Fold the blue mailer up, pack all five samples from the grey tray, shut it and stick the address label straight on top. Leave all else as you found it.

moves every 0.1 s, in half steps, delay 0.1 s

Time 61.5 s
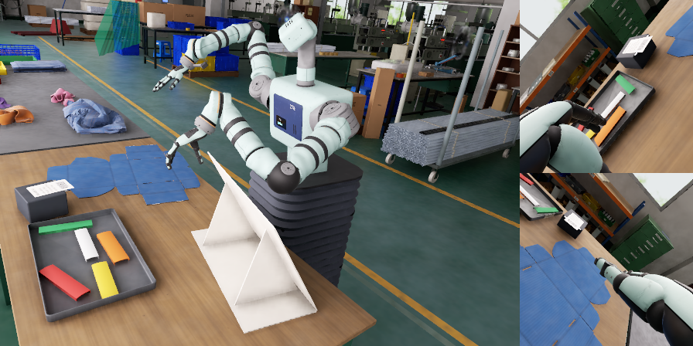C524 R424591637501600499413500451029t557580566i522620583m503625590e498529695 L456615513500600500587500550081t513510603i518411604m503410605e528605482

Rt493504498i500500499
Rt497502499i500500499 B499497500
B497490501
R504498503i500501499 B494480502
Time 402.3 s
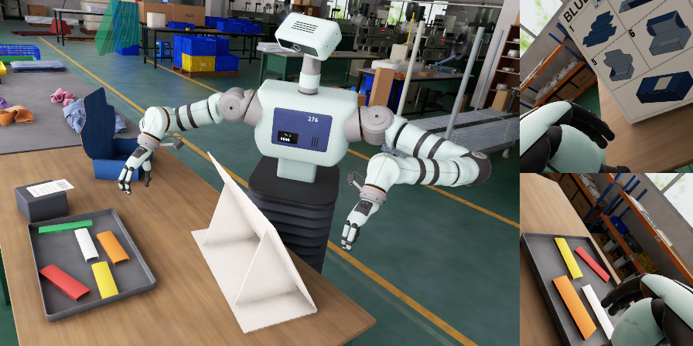C524 R426628491501600499441500419052t513507605i518572606m503572605e418610577 L571631450500600500557500582032t512483604i518439605m504438605e656589489

R471552448500524500500
R469554444501524502500
R471558445499524503500
R474566453498520501500
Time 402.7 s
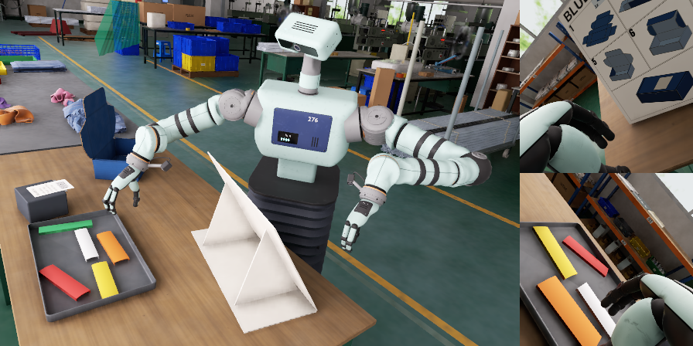C524 R420639480501600500428501430052t513507605i518572606m503572605e421616566 L571631450500600500557500582032t512483604i518439605m504438605e656589489

R479570463498514501500
R488558479
R495540491
R499520498
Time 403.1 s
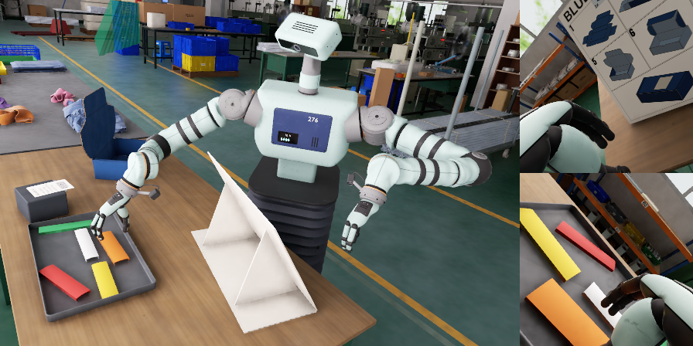C524 R415654471501600500421501438052t513507605i518572606m503572605e425622559 L571631450500600500557500582032t512483604i518439605m504438605e656589489

R500504500
hold
hold
R501508502
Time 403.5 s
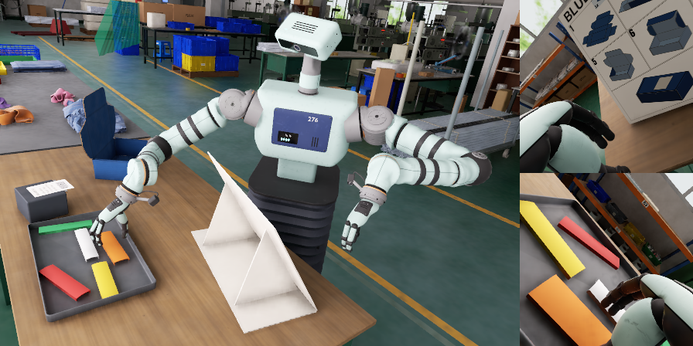C524 R415657470501600500421500438052t513507605i518572606m503572605e426623559 L571631450500600500557500582032t512483604i518439605m504438605e657589489

R502518503
R502516503500502500500
R501512502
R501508502
